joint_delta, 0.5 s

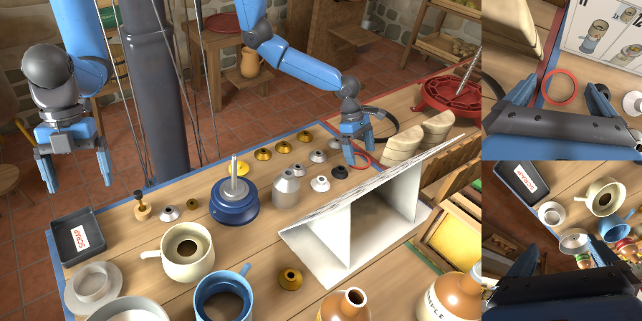R joints 20 -3 129 0 -106 1, 433 -344 280, 32 -12 -94, 36 93 1, 94. L joints 33 7 69 15 -51 149, 505 441 34, 47 7 -88, 15 -99 0, 94. Torso joints 793. Base. Camera 987 -316 776, -61 38 -69, 52 85 1

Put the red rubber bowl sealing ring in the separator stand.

R499500500500500500500 L501513462507523488500 B500500500
